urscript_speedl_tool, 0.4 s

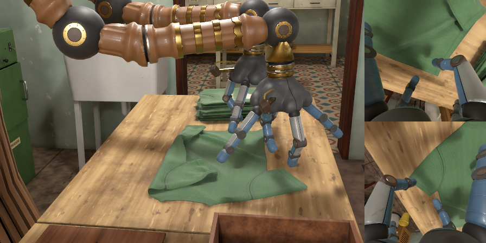R 214 427 963, 6 100 -1, -29 3 96, 70, tips 0 -45 179, 146 0 158, 0 44 179, -146 0 157. L 181 428 1208, 0 100 0, -88 0 47, 55, tips 0 38 179, 146 0 157, 0 -37 179, -146 0 157. Camera 500, -1 34 94, 100 3 0

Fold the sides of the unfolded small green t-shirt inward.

speedl(in_tool([0.000, 0.000, 0.000, 0.00, 0.00, 0.00]), a=5) # right
rq_move(164) # right
set_thumb([0.000, 0.000, 0.000]) # right
set_index([0.000, 0.000, 0.000]) # right
set_middle([0.000, 0.000, 0.000]) # right
set_ring([0.000, 0.000, 0.000]) # right
speedl(in_tool([0.000, 0.000, 0.000, 0.00, 0.00, 0.00]), a=5) # left
rq_move(183) # left
set_thumb([0.000, 0.000, 0.000]) # left
set_index([0.000, 0.000, 0.000]) # left
set_middle([0.000, 0.000, 0.000]) # left
set_ring([0.000, 0.000, 0.000]) # left
